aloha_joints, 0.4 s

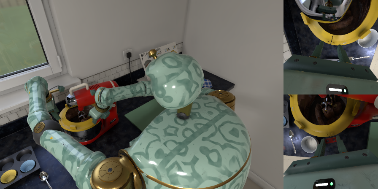R joints 78 1 -79 88 89 -111 -77, 480 83 214, 40 11 -91, 26 -96 0, 35. L joints 86 19 -67 36 114 -110 -54, 637 236 224, 6 -19 -98, -97 23 -11, 46. Torso joints 460. Base. Camera -191 335 899, 62 -50 -61, -63 -78 0
[1.492, 0.336, -1.161, 0.627, 1.995, -1.920, -0.934, 0.42, 1.369, 0.022, -1.375, 1.540, 1.547, -1.931, -1.350, 0.32, 0.460, 0.000, 0.000, 0.000]

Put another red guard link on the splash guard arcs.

[1.457, 0.332, -1.160, 0.628, 1.962, -1.873, -0.959, 0.42, 1.381, -0.025, -1.372, 1.430, 1.539, -1.923, -1.351, 0.23, 0.460, 0.000, 0.000, 0.000]
